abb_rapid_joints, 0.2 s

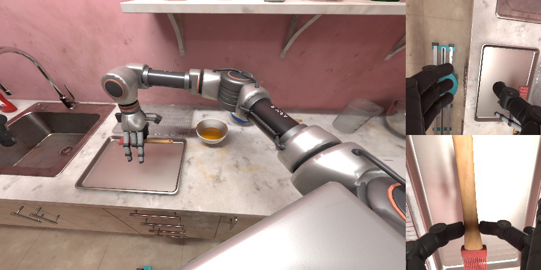R joints 89 8 -85 69 -88 94 87, 558 27 178, -7 3 -100, -90 43 8, 15, tips 0 -19 129, 23 89 140, 0 14 131, -23 78 145. L joints 137 53 -112 111 -69 96 27, 443 276 375, 15 10 -98, 89 -45 9, 53, tips 0 36 145, 23 -35 146, 0 -35 146, -23 -35 146. Torso joints 712. Base. Head -24 46. Camera 124 -33 603, 64 -28 -72, -41 -91 0
T_ROB_R: MoveAbsJ [89.0,8.4,-85.5,69.3,-88.0,94.1,86.9], vmax, fine, tool0;
T_ROB_R: g_MoveTo 15.3;
T_ROB_R: Set_thumb [0.0,-19.4,129.1];
T_ROB_R: Set_index [23.0,88.7,140.2];
T_ROB_R: Set_middle [0.0,13.6,130.7];
T_ROB_R: Set_ring [-23.0,77.9,144.6];
T_ROB_L: MoveAbsJ [137.1,52.9,-111.9,111.0,-69.2,95.9,27.2], vmax, fine, tool0;
T_ROB_L: g_MoveTo 53.3;
T_ROB_L: Set_thumb [0.0,36.0,144.7];
T_ROB_L: Set_index [23.0,-34.8,146.4];
T_ROB_L: Set_middle [0.0,-34.9,146.4];
T_ROB_L: Set_ring [-23.0,-34.9,146.4];
Set_torso [712.1];
Set_base [0.0,0.0,0.0];
Set_head [-24.1,45.9];

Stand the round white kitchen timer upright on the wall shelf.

T_ROB_R: MoveAbsJ [87.0,5.0,-86.5,64.3,-89.3,91.8,86.7], vmax, fine, tool0;
T_ROB_R: g_MoveTo 0.9;
T_ROB_R: Set_thumb [0.0,-14.8,126.6];
T_ROB_R: Set_index [23.0,88.5,140.3];
T_ROB_R: Set_middle [0.0,8.2,128.3];
T_ROB_R: Set_ring [-23.0,78.0,144.5];
T_ROB_L: MoveAbsJ [136.3,54.8,-115.3,112.4,-68.9,93.5,34.4], vmax, fine, tool0;
T_ROB_L: g_MoveTo 53.6;
T_ROB_L: Set_thumb [0.0,36.5,144.8];
T_ROB_L: Set_index [23.0,-34.4,146.5];
T_ROB_L: Set_middle [0.0,-35.6,146.5];
T_ROB_L: Set_ring [-23.0,-34.7,146.7];
Set_base [0.0,-0.1,0.0];
Set_head [-23.9,45.8];
